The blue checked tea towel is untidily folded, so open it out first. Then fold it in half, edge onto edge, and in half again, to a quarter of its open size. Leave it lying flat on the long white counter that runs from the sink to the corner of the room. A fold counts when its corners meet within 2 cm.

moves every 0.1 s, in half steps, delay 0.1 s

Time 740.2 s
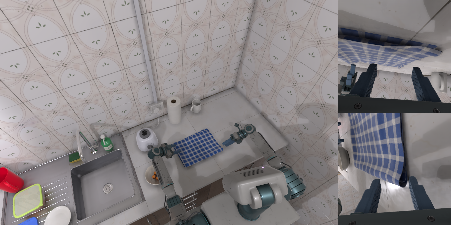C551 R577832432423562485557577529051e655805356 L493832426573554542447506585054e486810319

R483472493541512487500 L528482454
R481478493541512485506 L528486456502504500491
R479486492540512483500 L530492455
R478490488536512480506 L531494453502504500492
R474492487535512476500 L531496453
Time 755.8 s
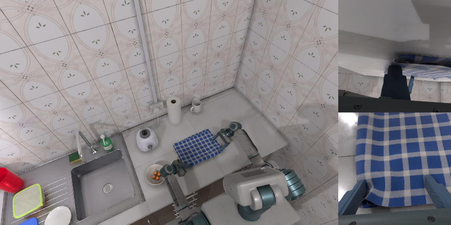C551 R563843435439574473459499591092e627811366 L512840397573557538452502588000e508821293

hold
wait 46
R498500500500500500505
R498500502
R497498506
R495498507
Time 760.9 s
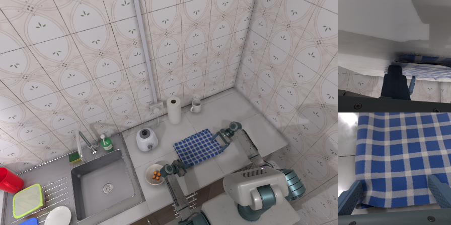C551 R563843436438574473459498591103e627811366 L512840397573557538452502588000e508821293

R495498507
hold
hold
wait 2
R498496498
R496492499500500500497
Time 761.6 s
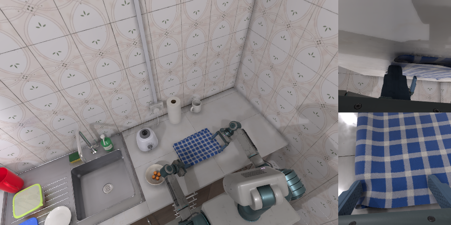C551 R563843437438574473459499591103e626810367 L512840397573557538452502588000e508821293

R496488499
R496484499500500500496
R498482498
R498482500
R498484502
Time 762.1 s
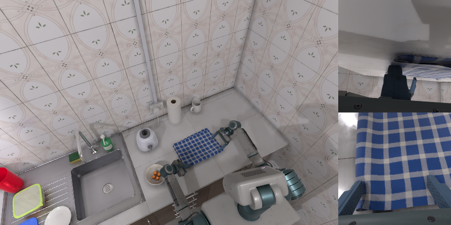C551 R562841437438574473459499591099e626810367 L512841397573557538452502588000e508821293

R497486506
R497490508
R496494509500500500503
R494496509
R494496509
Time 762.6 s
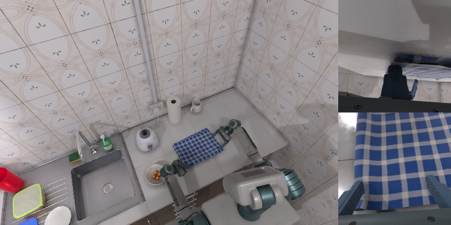C551 R562839439438574473459499591099e625809369 L512841397573557538452502588000e508821293

hold
R498496502500500500496
hold
hold
R498498498502500500505
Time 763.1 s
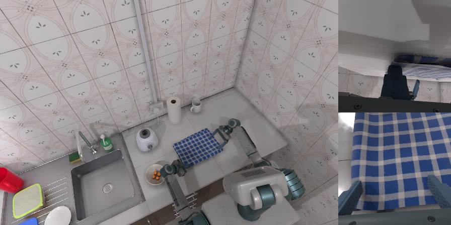C551 R562839440438574473459499591097e624809370 L512840397573557538452502588000e508821293

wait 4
R500496498
R501496496
R501496494
R502498490
R504500489
